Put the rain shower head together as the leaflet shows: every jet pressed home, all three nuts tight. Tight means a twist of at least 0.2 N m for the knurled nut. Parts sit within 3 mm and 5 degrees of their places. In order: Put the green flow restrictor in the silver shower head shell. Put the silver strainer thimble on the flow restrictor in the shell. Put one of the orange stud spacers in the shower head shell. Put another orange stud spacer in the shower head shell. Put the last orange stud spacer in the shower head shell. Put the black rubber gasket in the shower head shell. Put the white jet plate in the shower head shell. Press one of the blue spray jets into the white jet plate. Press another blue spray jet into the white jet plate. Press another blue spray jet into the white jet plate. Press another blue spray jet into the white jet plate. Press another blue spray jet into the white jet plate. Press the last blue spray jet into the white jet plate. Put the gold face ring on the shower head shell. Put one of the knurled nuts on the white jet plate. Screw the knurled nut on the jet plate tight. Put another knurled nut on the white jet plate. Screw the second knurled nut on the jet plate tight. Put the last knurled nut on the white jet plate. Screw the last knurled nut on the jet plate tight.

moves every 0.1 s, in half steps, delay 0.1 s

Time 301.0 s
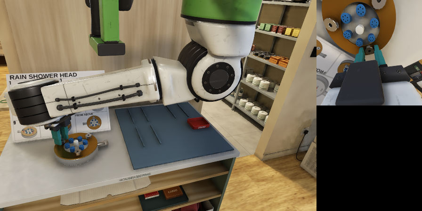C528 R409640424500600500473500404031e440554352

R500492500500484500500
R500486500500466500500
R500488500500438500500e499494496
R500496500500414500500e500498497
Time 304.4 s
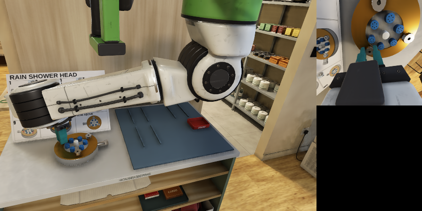C528 R410640424501600500569499427023e440556352

hold
R496504498498502501514
R496504498498502501504
hold
hold
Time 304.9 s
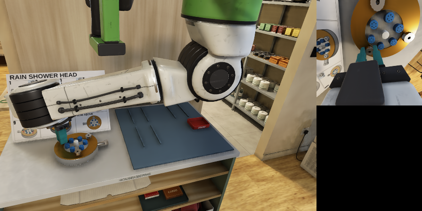C528 R410640424501600500568499427025e440556352

hold
hold
R502486499
R502464499
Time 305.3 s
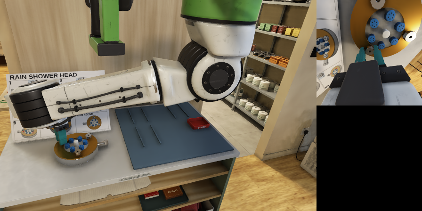C528 R409640424501600500568499426027e440555352

R500438500
R500420500
R511418498e493452480
R529432496e496462477
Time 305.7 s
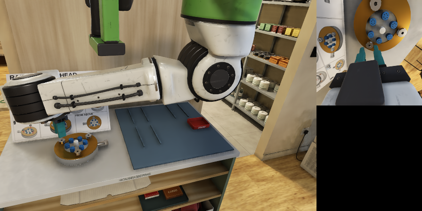C528 R409626424500600500568500427027e438547348

R537460497e502494477
R533496498e505520485
R521514497
R511512498
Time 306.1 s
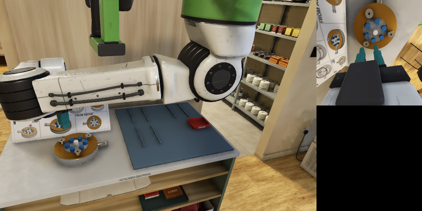C528 R415620423500600500568500427027e439547345

hold
hold
hold
R507474478500500500540
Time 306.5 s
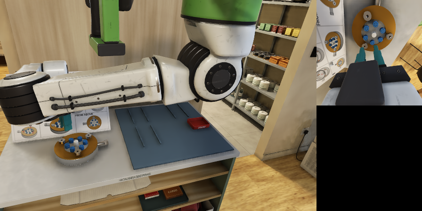C528 R417622423501600500568499427027e439548345

R516450454500500500540
R519440443500500500540
R519446449500500500540e514496440
R512466468500500500540e511508464
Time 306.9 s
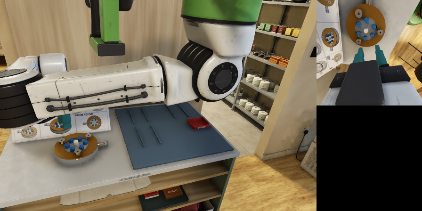C528 R420610413500600500568500426045e441544333

R505488488500500500535
hold
hold
hold
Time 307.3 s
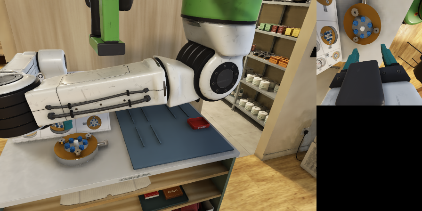C528 R421609411500600500568500427074e442545331

hold
hold
hold
hold
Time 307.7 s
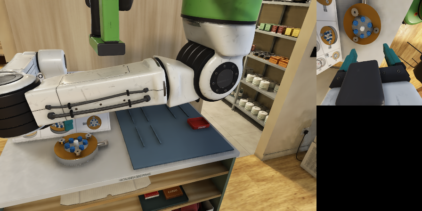C528 R421609411500600500568500426080e442545331

hold
hold
hold
hold
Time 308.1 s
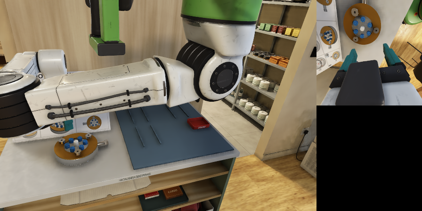C528 R421609411500600500568500426080e442545331

done
